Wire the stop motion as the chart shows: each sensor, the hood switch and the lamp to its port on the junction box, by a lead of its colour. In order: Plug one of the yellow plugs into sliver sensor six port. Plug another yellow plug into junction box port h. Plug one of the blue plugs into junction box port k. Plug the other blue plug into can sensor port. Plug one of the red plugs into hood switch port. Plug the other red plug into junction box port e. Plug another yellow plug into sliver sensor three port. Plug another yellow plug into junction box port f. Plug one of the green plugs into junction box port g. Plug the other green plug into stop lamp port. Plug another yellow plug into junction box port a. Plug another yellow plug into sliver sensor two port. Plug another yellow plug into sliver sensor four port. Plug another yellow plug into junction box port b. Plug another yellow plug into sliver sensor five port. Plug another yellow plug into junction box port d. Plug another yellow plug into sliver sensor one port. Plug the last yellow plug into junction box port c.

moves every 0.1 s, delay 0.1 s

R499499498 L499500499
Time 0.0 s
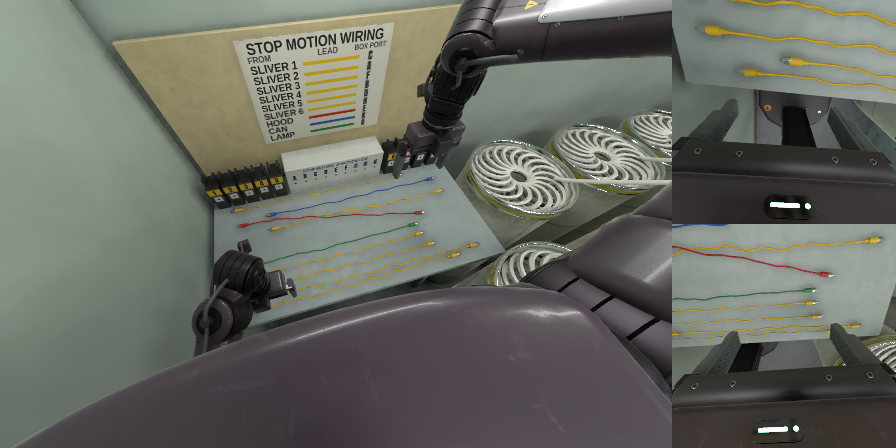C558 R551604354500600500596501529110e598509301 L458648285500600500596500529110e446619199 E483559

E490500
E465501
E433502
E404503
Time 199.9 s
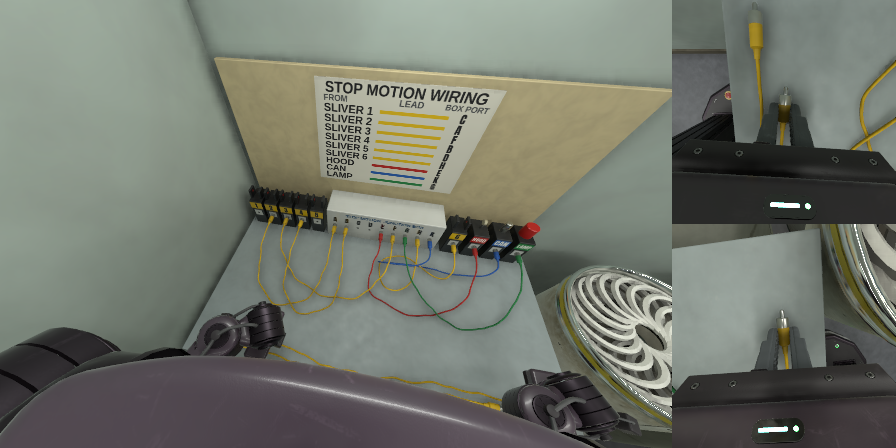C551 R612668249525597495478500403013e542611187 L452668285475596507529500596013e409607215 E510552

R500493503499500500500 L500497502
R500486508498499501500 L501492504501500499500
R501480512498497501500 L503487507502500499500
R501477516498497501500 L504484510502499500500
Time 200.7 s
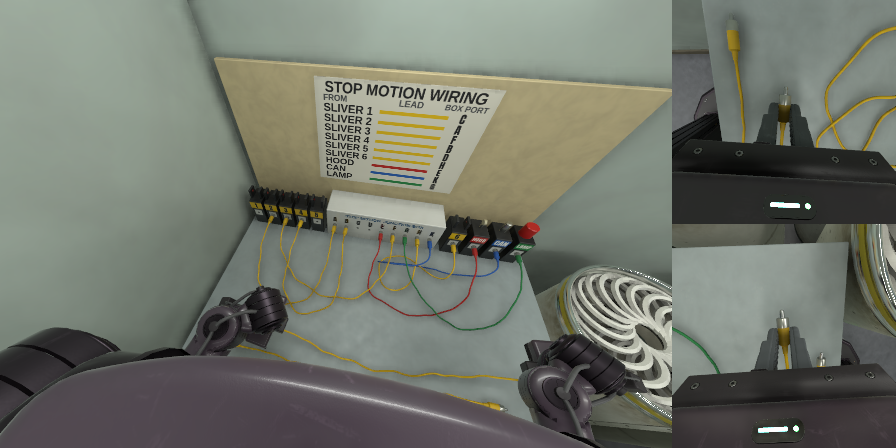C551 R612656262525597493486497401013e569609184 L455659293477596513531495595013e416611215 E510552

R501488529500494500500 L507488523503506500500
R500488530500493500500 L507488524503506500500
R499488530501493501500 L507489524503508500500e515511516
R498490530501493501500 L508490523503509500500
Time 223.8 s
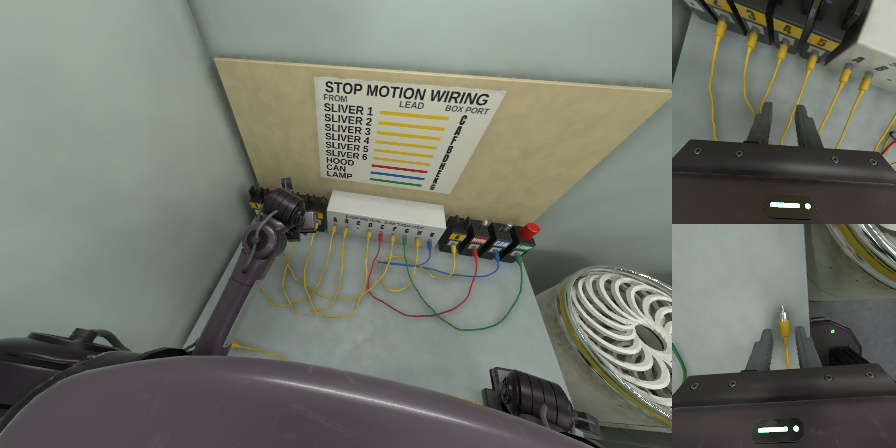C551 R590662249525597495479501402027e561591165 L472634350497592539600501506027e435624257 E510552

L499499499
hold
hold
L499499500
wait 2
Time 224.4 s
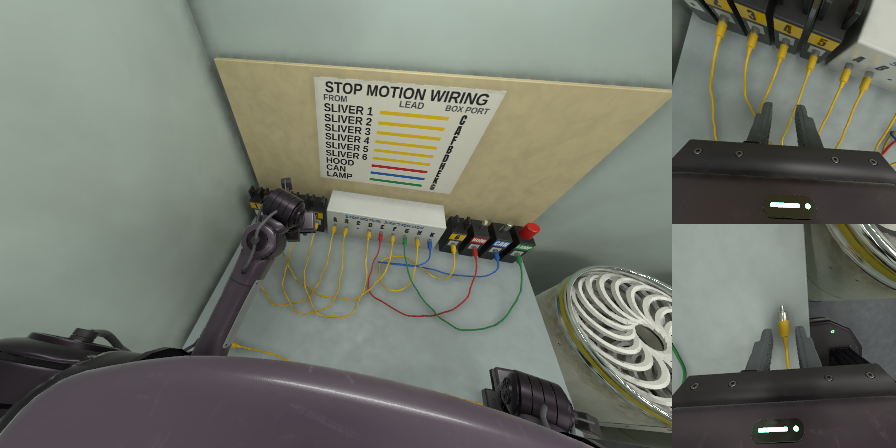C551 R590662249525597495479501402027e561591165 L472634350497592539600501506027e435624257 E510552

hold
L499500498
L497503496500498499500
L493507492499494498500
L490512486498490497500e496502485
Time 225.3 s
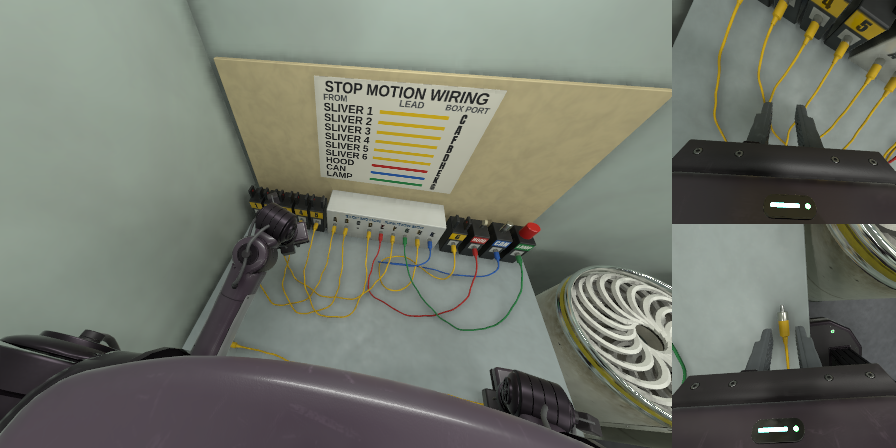C551 R590662249525597495479501402027e561591165 L466642341495594535596496527027e433624247 E510552

L474525459496476496500e490492459
L473524455496475497500e489489457
L472522453496474498500e489485457
L471519451496474499500e490481457
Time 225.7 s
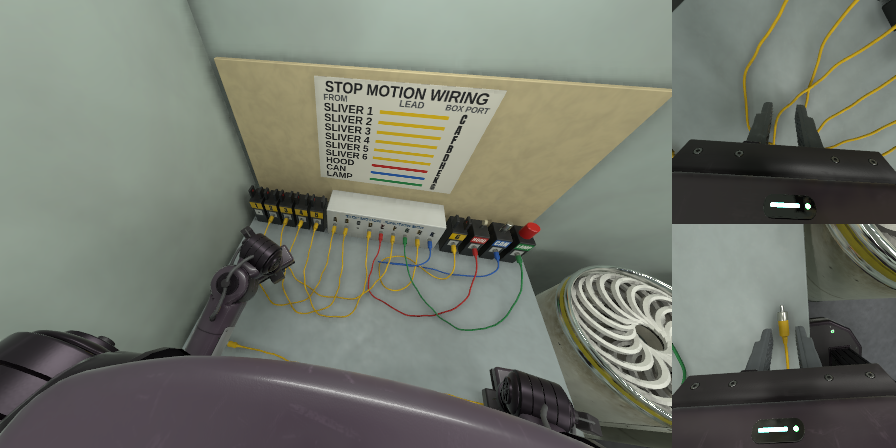C551 R590662249525597495479501402027e561591166 L455653324489596526580493559027e428620228 E510552

L472515451497475499500e490478459
L474511452497476500500e490476462
L477507455497478501500e492476467
L479504459498480502500e493476471
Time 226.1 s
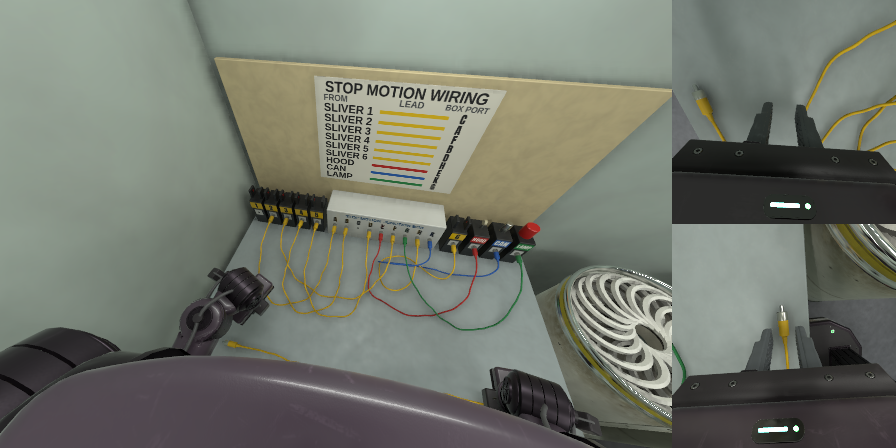C551 R590662249525597495479501402027e561591166 L444660305483597517556495583027e423611210 E510552

L482503464498482502500e494478475
L485501469498485502500e495480480
L488500476499489502500e497484485
L492499483500493501500
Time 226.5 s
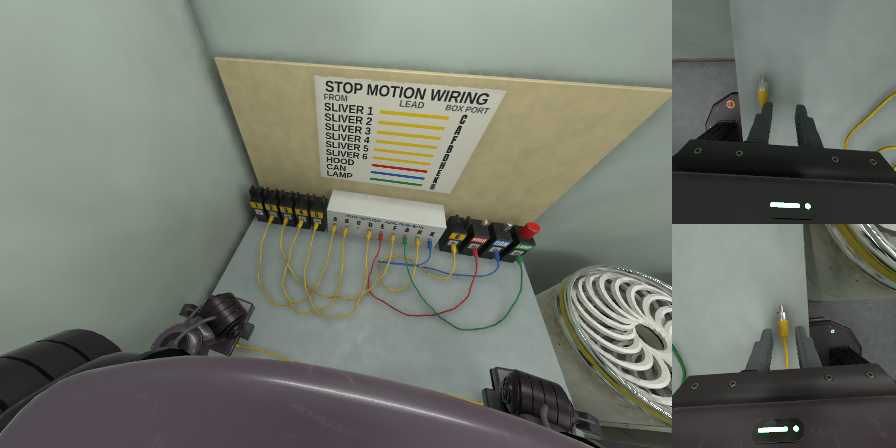C551 R590662249525597495479501402027e561591166 L434661286476597507527499596027e420600199 E510552

L496500490499496501500
L498500497499498501500
hold
hold
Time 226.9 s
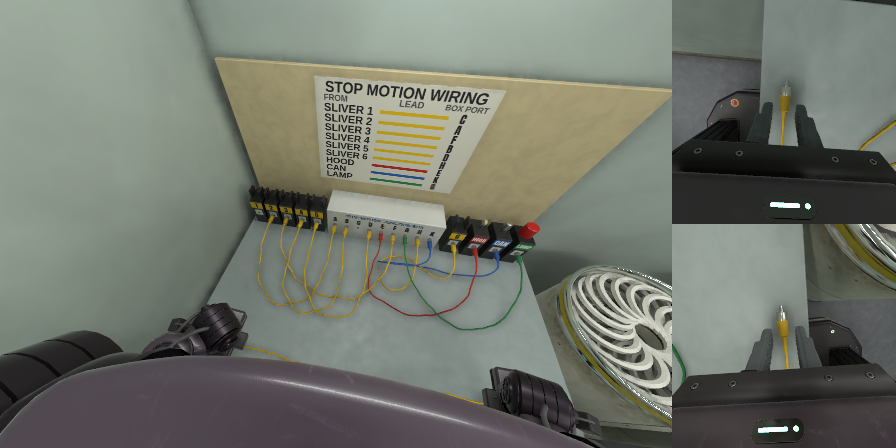C551 R590662249525597495479501402027e561591166 L432661281474597505520500598027e419597196 E510552

hold
hold
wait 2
L501500500
hold
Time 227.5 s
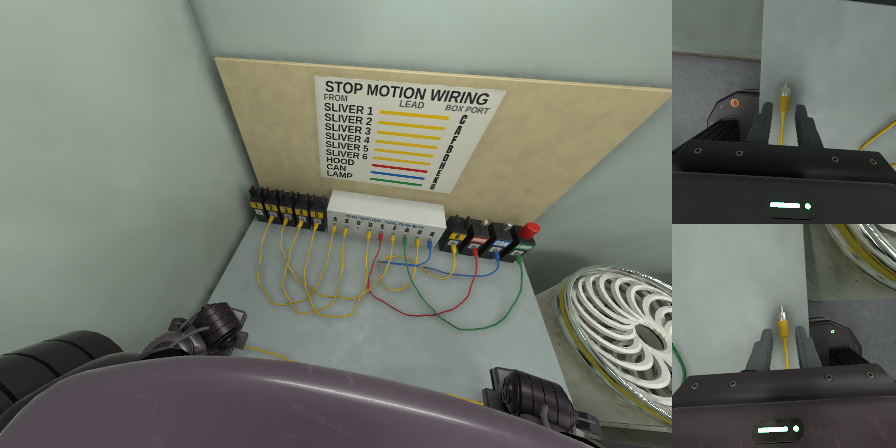C551 R590662249525597495479501402027e561591166 L432661281474597505519500598027e419597196 E510552

hold
R500502500 L500502500
R500504500 L499504500
R501505500 L498506501
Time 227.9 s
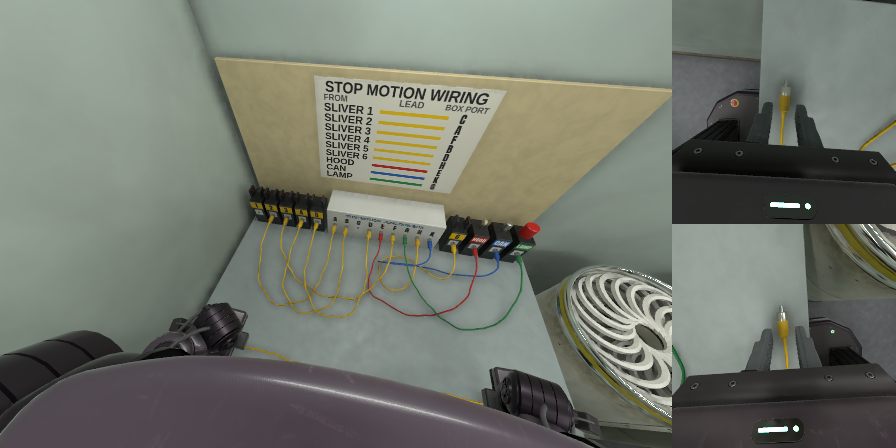C551 R590662249525597495479501402027e561591166 L432662281474597505520500598027e418597196 E510552

R502506500499499500500 L498507501
R502507500 L498507500
R501507500 L498507500
R502506500 L498507500
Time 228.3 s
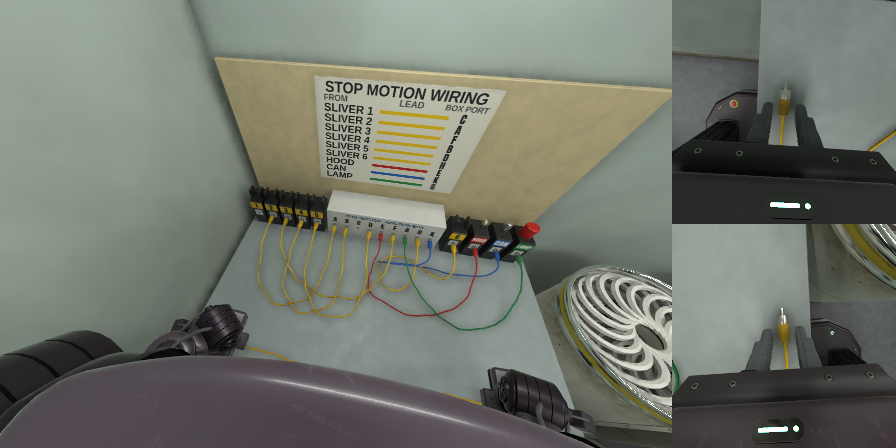C551 R591665249525597495480500402027e561592167 L431664282474597505519500598027e416597198 E510552

R502506500 L498507501
R501505500 L499506501
R501503500 L499504500
R501502499
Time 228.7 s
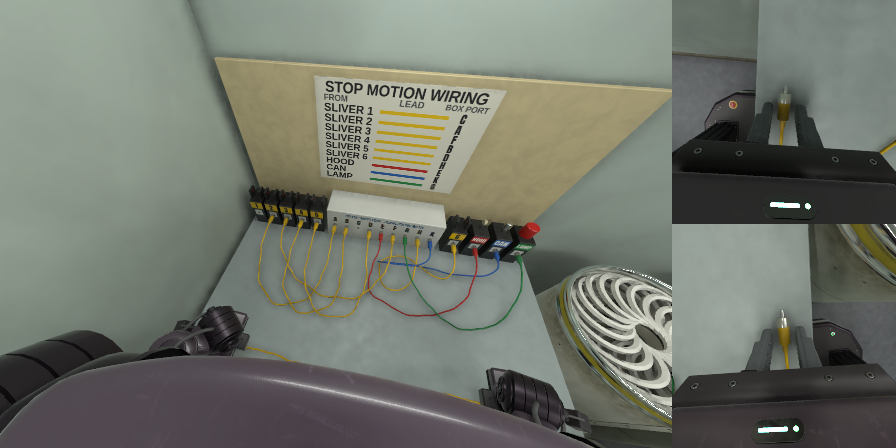C551 R592667249525597495480500402027e559593168 L430668282474597505519500598027e413597199 E510552

L500500500
hold
L500500500
R500500500500500500473 L500500500500500500473
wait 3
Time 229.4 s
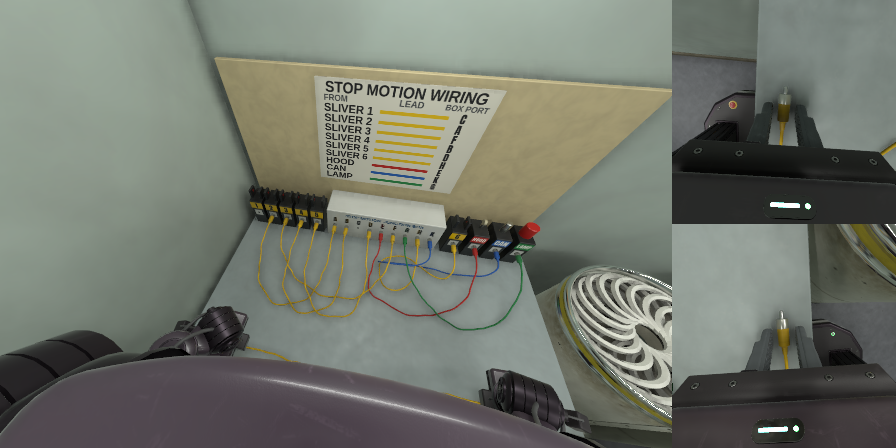C551 R592668249525597495479500402027e559594168 L430668282474597505519500598027e412597199 E510552

hold
hold
hold
hold
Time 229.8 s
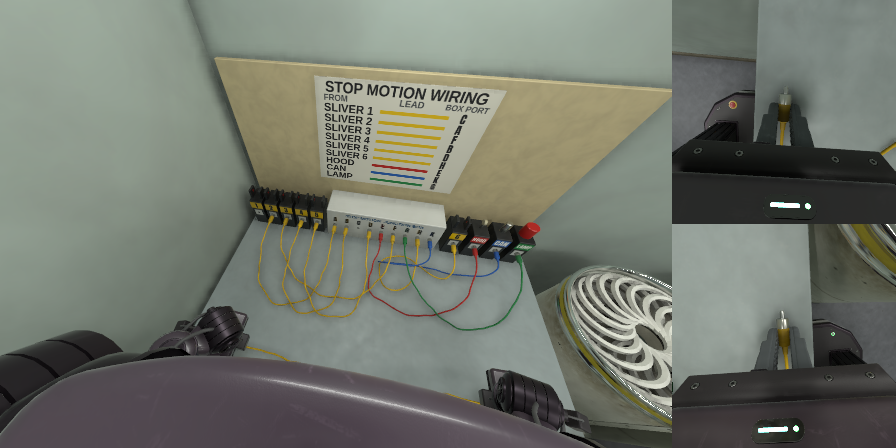C551 R592668249525597495480500402013e559594168 L430668282474597505519500598013e412597199 E510552

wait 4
R501500501
hold
hold
hold
R500494505 L501498501501500500500
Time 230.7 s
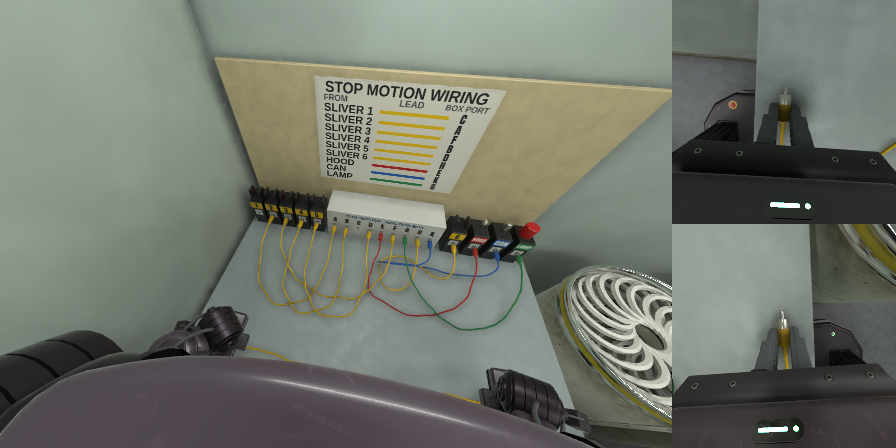C551 R592668249525597495480500402013e559594168 L430668282474597505519500598013e412597199 E510552

R500487511501499499500 L501496502501501499500
R499484519500497500500 L502494504502501499500
R498484525500495500500e517514514 L503492505502501500500
R496484529500493500500 L503491508502501500500
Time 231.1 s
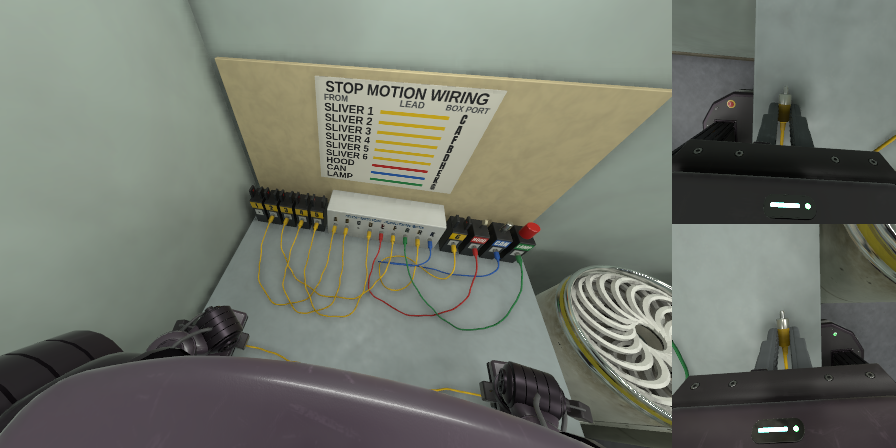C551 R592663254526597496482500402013e564596170 L431667283475597507520498598013e413596199 E510552

R496485530500493500500 L502491510503501499500
R496486531500493500500 L502492512503501500500
R495487531500493500500 L502492513502501500500
R494489531500492501500 L502493513502501500500e515512503
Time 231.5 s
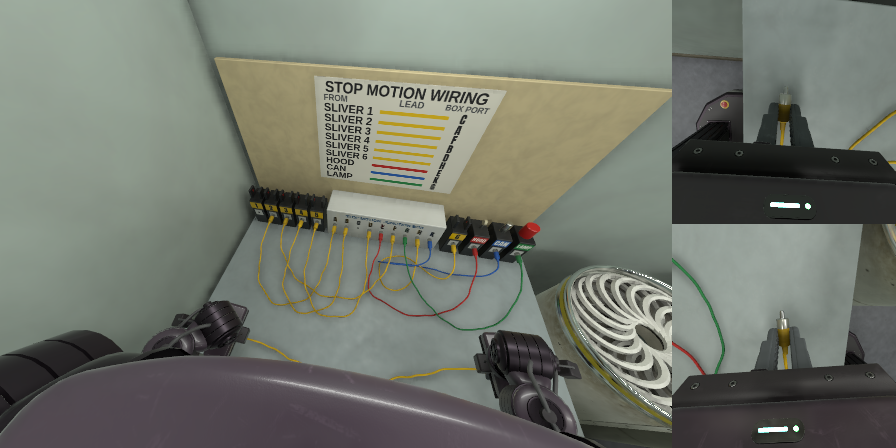C551 R590657267527596498492500400013e572604179 L432663287476596511522494597013e414598200 E510552

R491490529501491501500 L502493513503501499500
R485491526501490500500 L501493513503502500500
R481492524501489499500 L502493512503502500500
R479493525501489500500 L503494512503502500500
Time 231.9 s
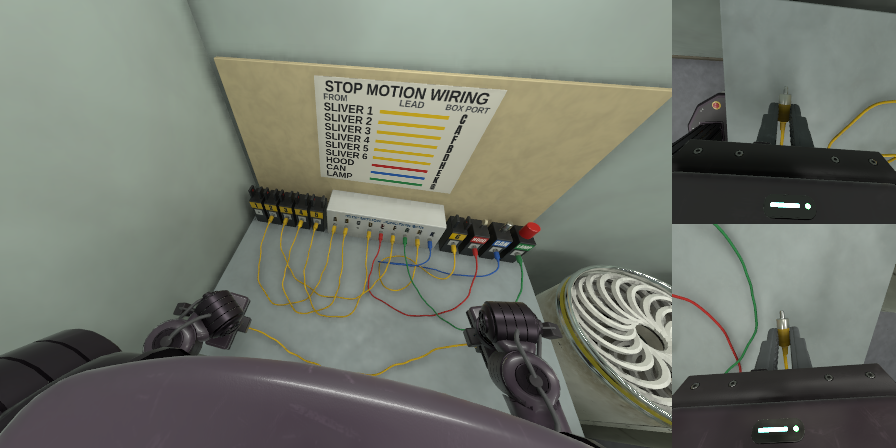C551 R586652280526596502506501400013e576611190 L433660293477596515524491597013e419602201 E510552

R478494526501489500500 L503495513503503500500
R478494525501489500500 L502495513503504500500
R479494525501489500500 L501494513503505500500
R479493526501489500500 L501493513504505500500
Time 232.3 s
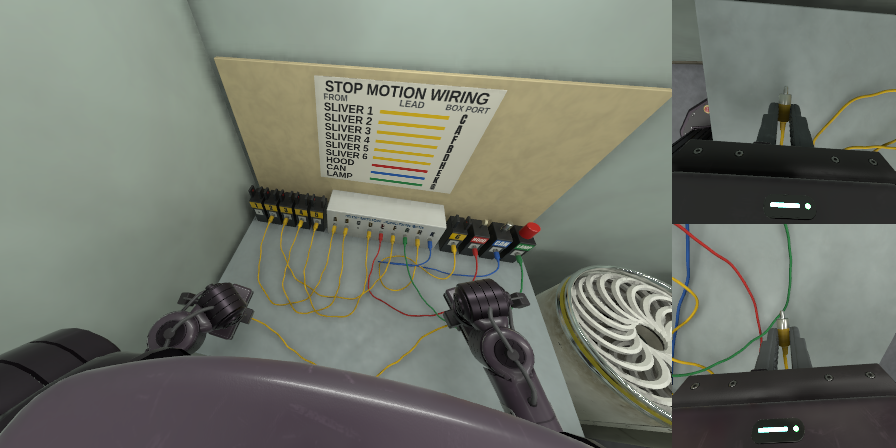C551 R578650290527596507521502402013e581616201 L434658298477595520528487595013e419605204 E510552

R479492526502489500500 L501493512504504500500
R478493526502489500500 L501493513504505500500
R478494525501488500500 L502493513503505500500
R478494526501488500500 L502495511503504500500
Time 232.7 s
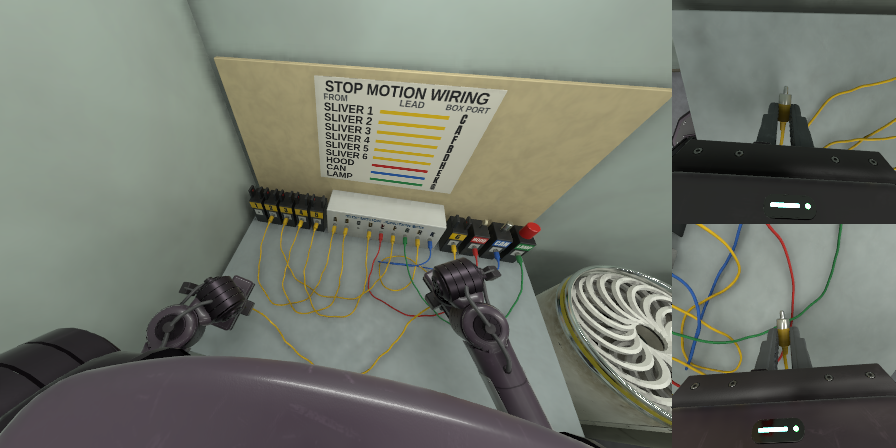C551 R567647304525596514539503408013e580620214 L435654305479594527535481592013e419607207 E510552

R480494525501489500500 L501496509503503500500
R485494519501492500500 L501497506502502500500
R490496511501494500500 L501497504501501500500
R495498504 L501498501501501500500
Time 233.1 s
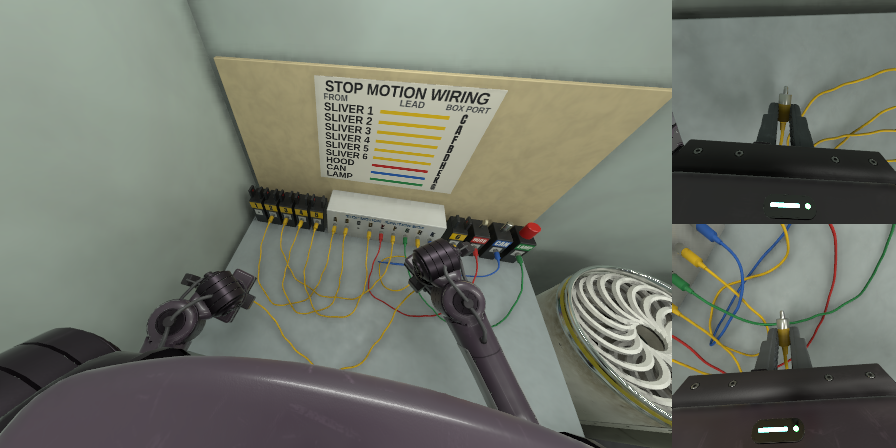C551 R559644314523596519553504415013e577622225 L435653309480593532540478589013e419608208 E510552

hold
R500499499
L500499499
hold
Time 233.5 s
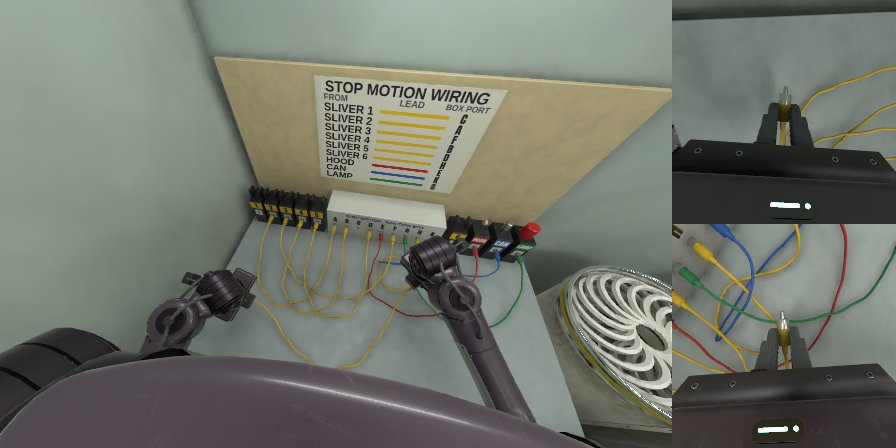C551 R557644316522595520556504417013e576622226 L435652310481593532541477589013e418608209 E510552

hold
L500499500
L499499501500501501500
L498500504499503501500
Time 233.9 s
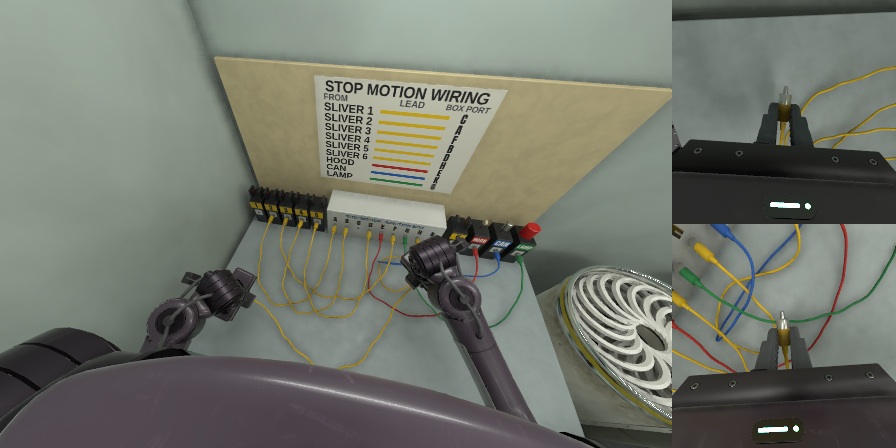C551 R557644316522595520556504417013e576622226 L435652310481593532541477589013e419609209 E510552

L498500507499504501500
L497500509499505501500
L496500511498507501500e521511508
L495500514498508502500
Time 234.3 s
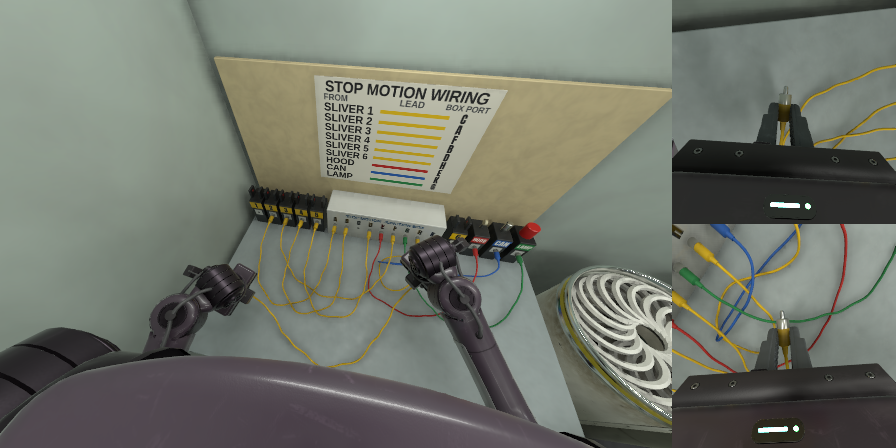C551 R557644316522595520556504417013e576622226 L434652313481593532546479586013e425612211 E510552

L494499517498510502500
L493499521498512503500e524514521
L493499524498514503500e516512524
L492498526497516504500
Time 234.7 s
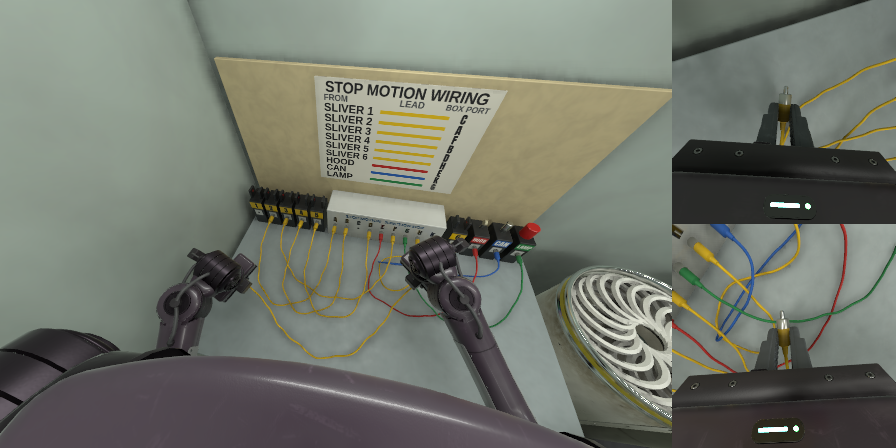C551 R557644316522595520556504417013e577622226 L432653320483593532557483580013e437618218 E510552

L492497528497518505500e510511531
L493496530498519506500e501509530
L494496531498520506500e500507531
L495495531498521506500e499505531
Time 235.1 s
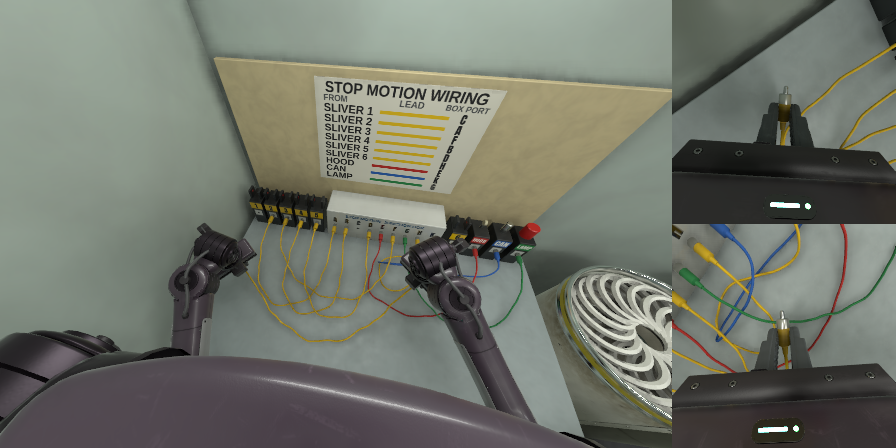C551 R557644316522595520556504417013e576622226 L429652332485594531577491563013e442623231 E510552

L496493531499522506500e498504530
L498493530500521506500
L500493527500520505500e498501525
L501492524500519505500
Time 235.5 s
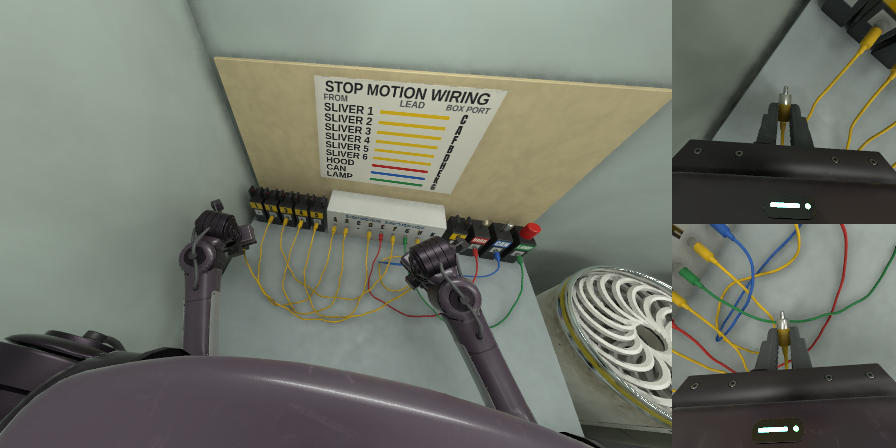C551 R557644315522595520556504417013e577622226 L427650348488593534595501532013e442625244 E510552

L503493521501518505500
L503493519501515504500
L503494515501513503500e500499515
L503495512501511503500
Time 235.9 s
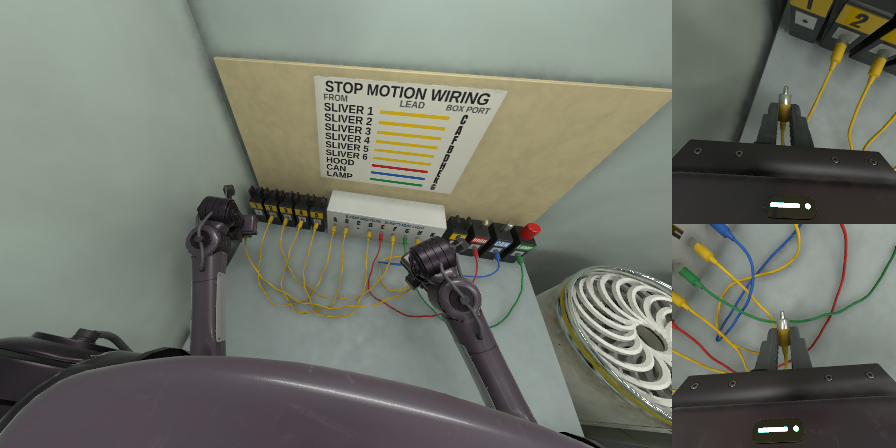C551 R557644315522595520556504417013e577622226 L428647358491593537600507505013e443625254 E510552

L503496509501508502500
L502496505500505501500
L501498501500502501500
hold
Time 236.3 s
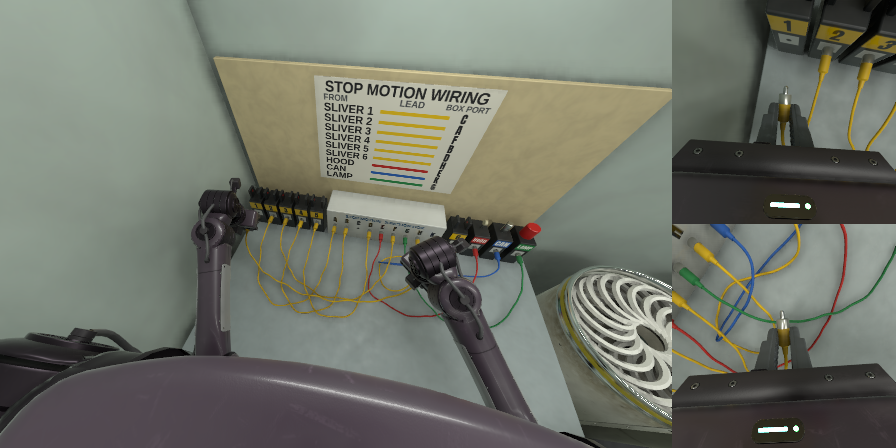C551 R557644315522595520555504417013e577622225 L429646363493592538599510493013e444624257 E510552

hold
hold
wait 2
L500498499
L500498498
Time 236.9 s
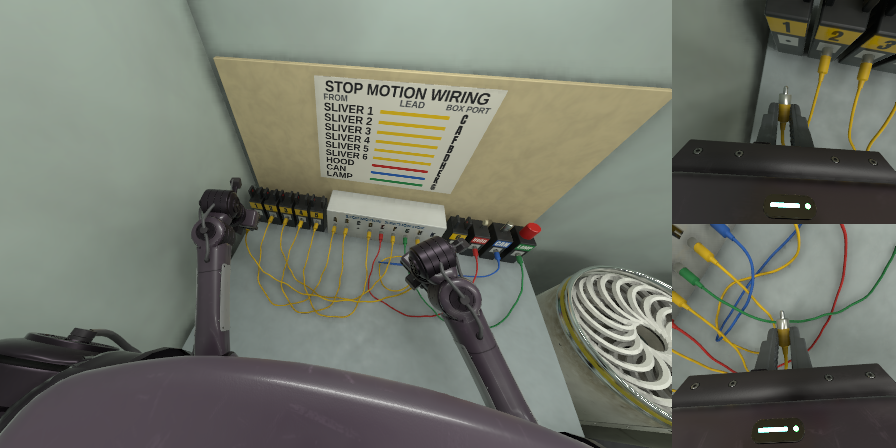C551 R557644315522595520555504417013e577622225 L429646363493592538599511492013e443624257 E510552

hold
hold
hold
R496499504500497500500 L500500500
R490498509500494500500 L500501501499501500500
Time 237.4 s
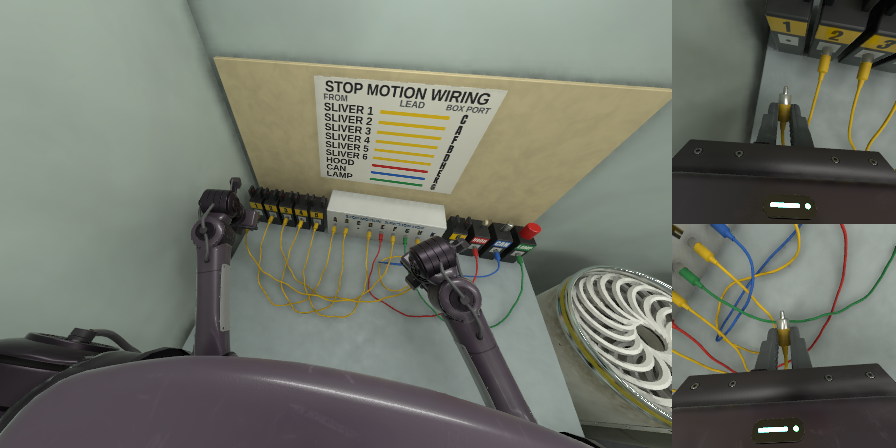C551 R557644315522595520555504417013e577622225 L429645363493592538599511492013e443624257 E510552

R485498513500491499500 L499502503
R482498515500489499500 L499503504499501500500
R481498516500488500500 L500503504498502500500
R481498517500488500500 L500503504498502500500
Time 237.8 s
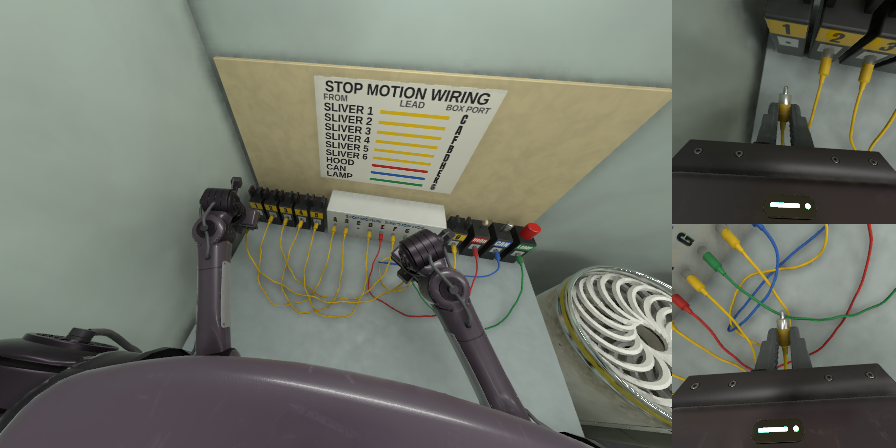C551 R552643320521595522564503423013e574623231 L428646364493593537599511491013e443624259 E510552

R480498517500488500500 L500503504498502500500
R480498517500488500500 L499503504498502500500
R480498517500487500500 L499504505498502500500
R480498518501487500500 L499504505498502501500
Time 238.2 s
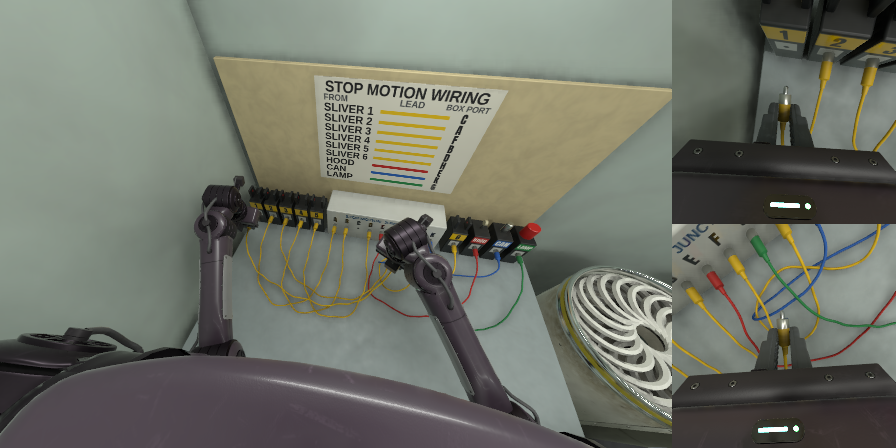C551 R542643329517595525579502438013e568623239 L428648367495594534599510487013e443623262 E510552

R480499518501488500500 L499504504498502501500
R480500517500488499500 L498503504
R480501516500488499500 L498504505499502500500
R480502516500488500500 L499504505498502500500
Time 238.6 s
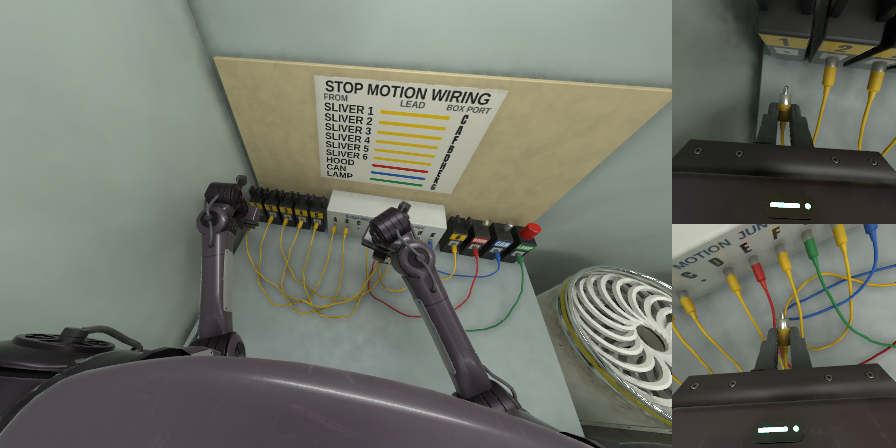C551 R533643337513595528589502454013e563622246 L427651369495595531598511484013e443623266 E510552

R480502516500488500500 L500503505498502500500
R480501517501487500500 L500503505498502500500
R480502515500488500500 L501502505
R481504514500489500500 L502502505
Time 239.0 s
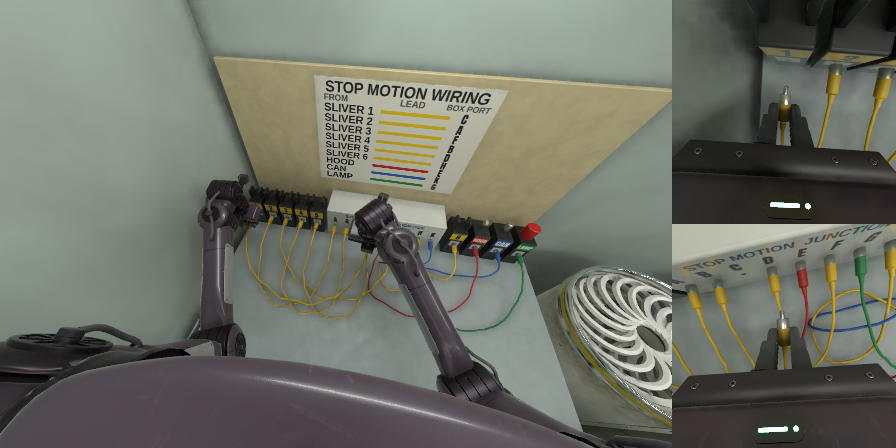C552 R524644345508595530596501472013e558621252 L427653372496596528598510481013e442622269 E510552

R487511512499494500500 L503501506
R494517511497499501500 L502500506
R498518513497501501500 L502501505
R499516515498501501500 L503501504
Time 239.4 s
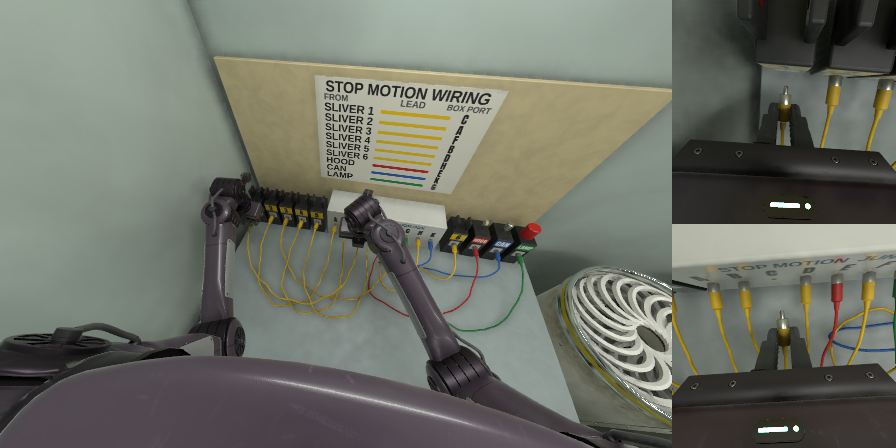C552 R518648351505596528598500482013e554619258 L428654375496596528598510481013e442621272 E510552

R501510514 L502500503
R502504511 L501499501
R502500505500500500500 L501498500
R501499500
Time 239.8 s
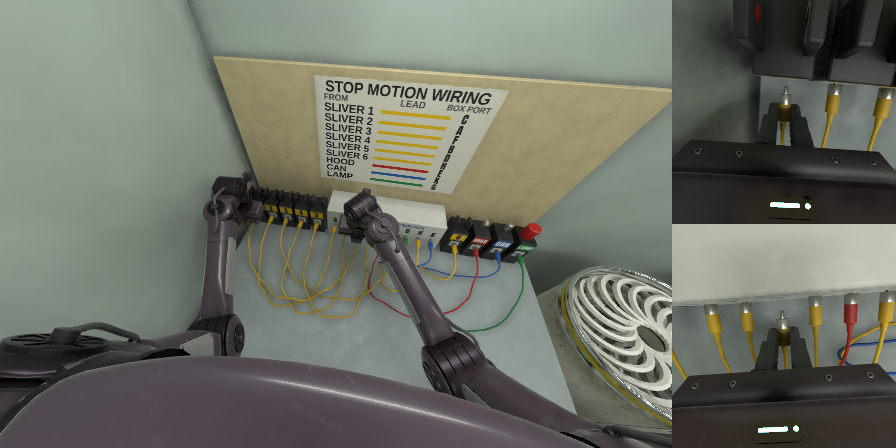C552 R518654358504597525598501481013e553616263 L428655377496596528598510481013e441620273 E510552

hold
hold
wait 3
R502498498
hold
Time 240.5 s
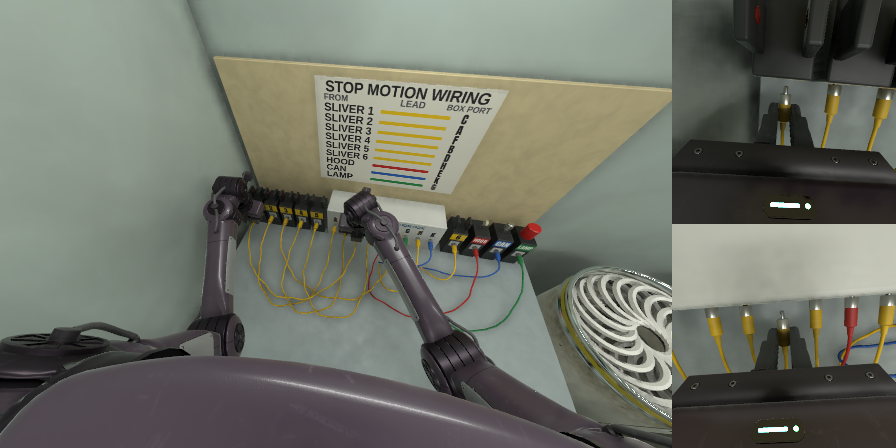C552 R518654358505597525598500481013e552616263 L428655377496596528598510481013e441620273 E510552

hold
hold
R499501501 L501500500
R499502504 L501500502
R499501504 L501499502
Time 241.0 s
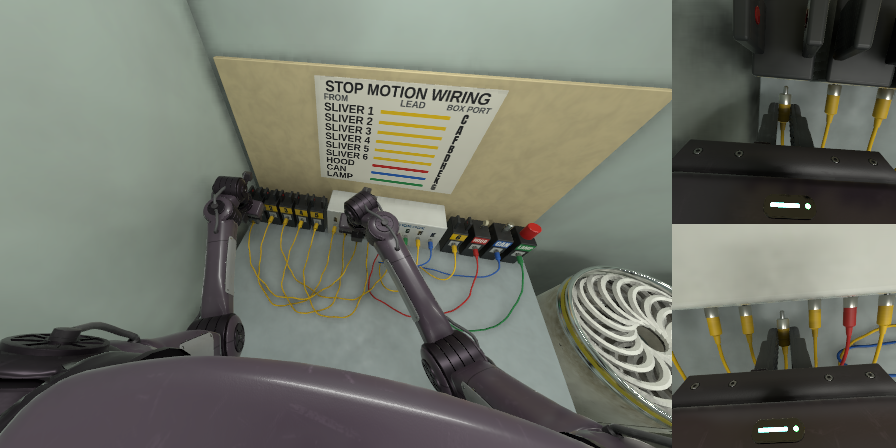C552 R518654359505597525598500481013e552616264 L428655377496596528598510481013e441620273 E510552

R501500502 L501499501
hold
hold
hold
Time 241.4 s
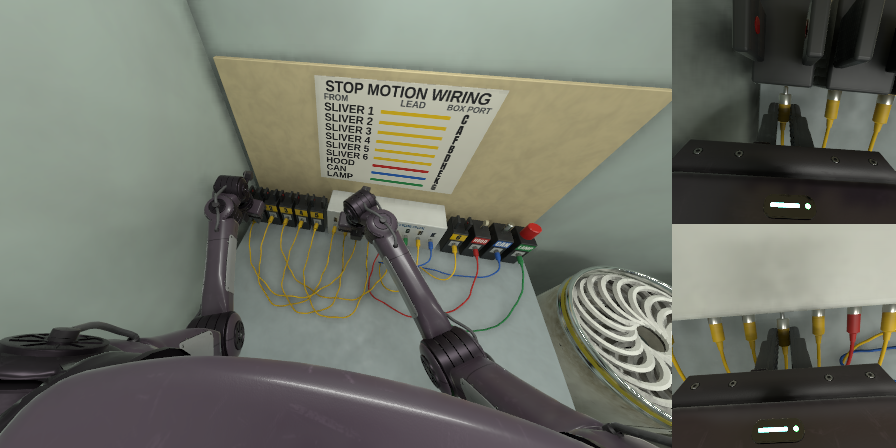C552 R518655360504597525598500481013e552615265 L428655378496596528598510481013e441620274 E510552

hold
R501500499
R501500500
R501499501
R501499502
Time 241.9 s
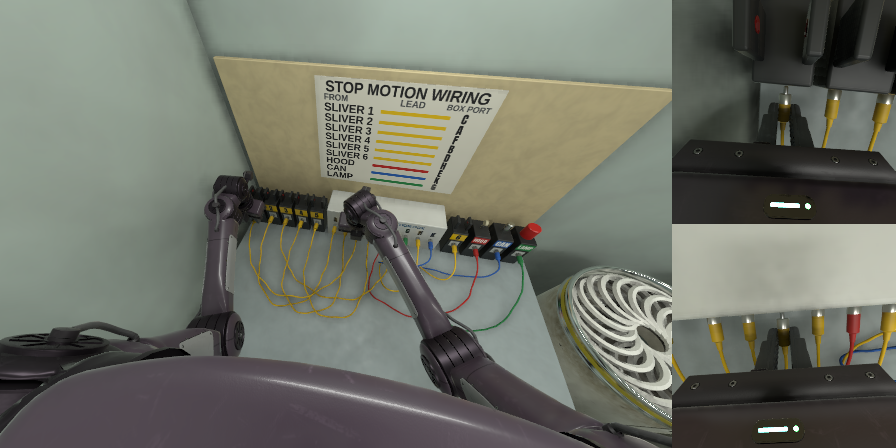C552 R518655360505597525598500481013e552615265 L428655378496596528598510481013e441620274 E510552

R501499503
R501500504
R501500505 L500499500499500500500
R501500505
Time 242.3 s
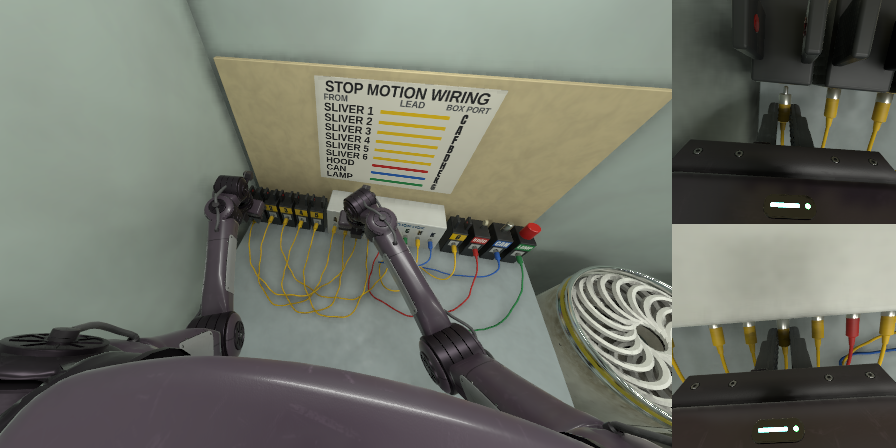C551 R518655362505597525598500481013e552614267 L428655378496596528598510481013e441620275 E510552

R501500506
R501500508
R501500509
R501500508
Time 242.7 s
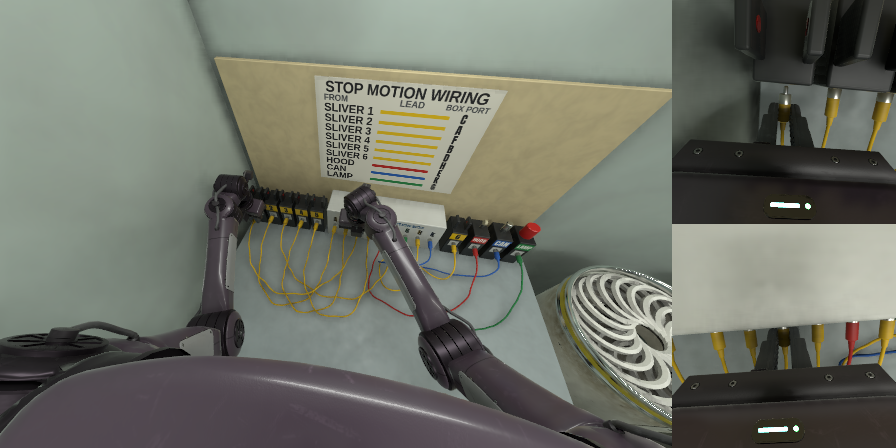C551 R518655364505597524598500481013e551613269 L428655379496596527598510481013e441620276 E510552

hold
hold
R501500505
R501501503
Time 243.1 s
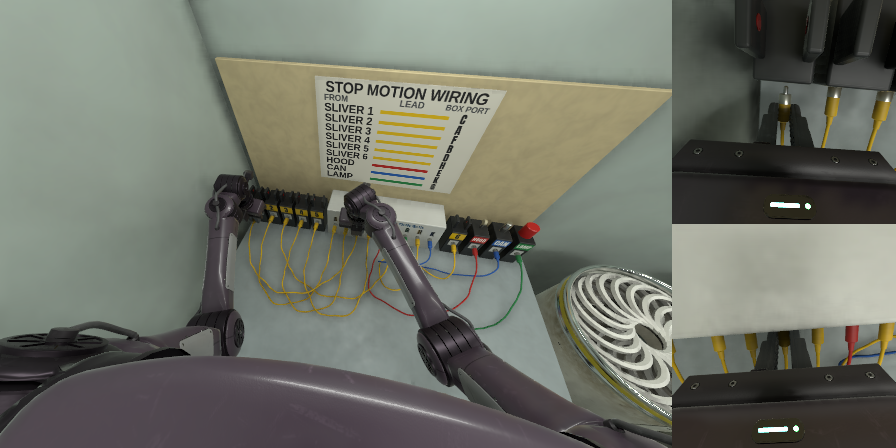C551 R518655365505597524598499481013e551612270 L428655379496596527598510481013e441619277 E510552

R500501501 L501500500
R500501499
R499501497
R499500495
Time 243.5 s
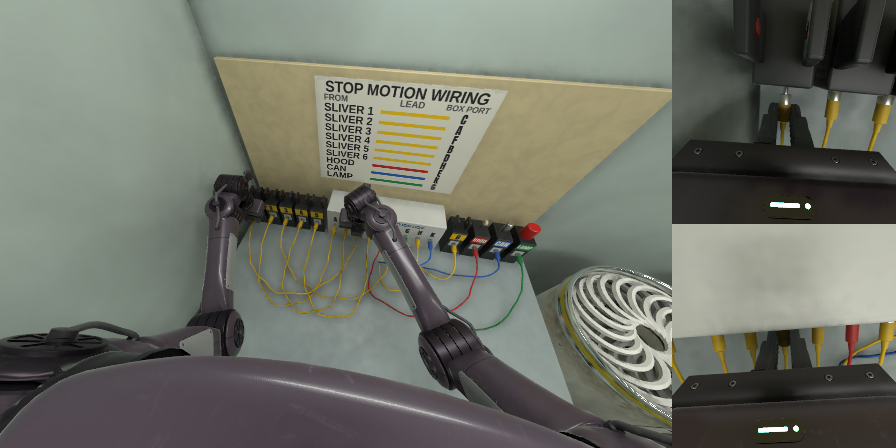C551 R518655364505597525598500481013e551613268 L428655379496596527598510481013e441619276 E510552

hold
R499500495
hold
hold
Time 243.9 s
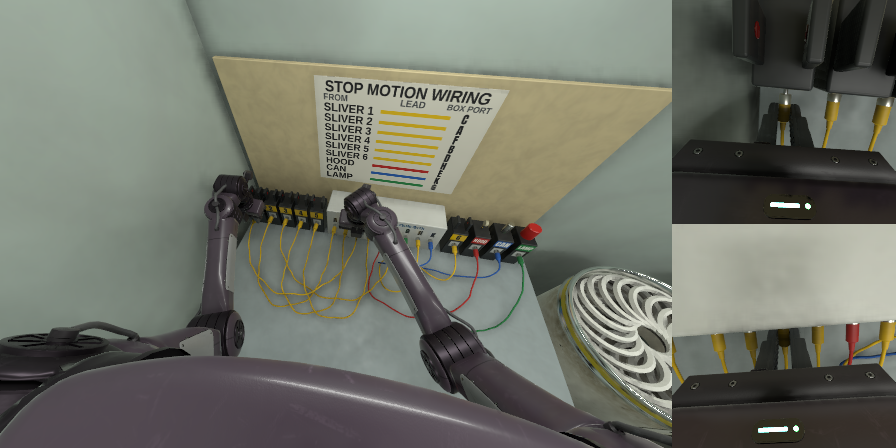C552 R518655362505596526598500481013e552614266 L428655378496596527598510481013e441620274 E510552

R499500495499500500514
hold
hold
hold
R501498498
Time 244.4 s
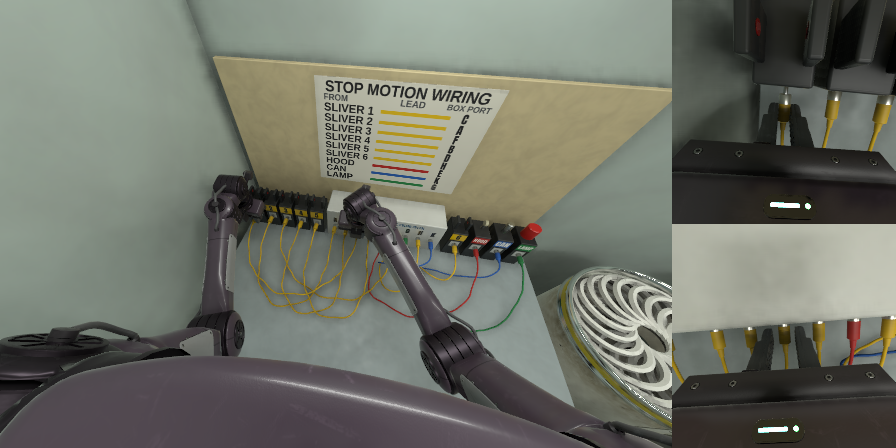C552 R518655362505597525598500480025e552614266 L428655378496596527598510481013e441620274 E510552

R501492497
R500484495
R500478488501501500500
R501477479502502500500
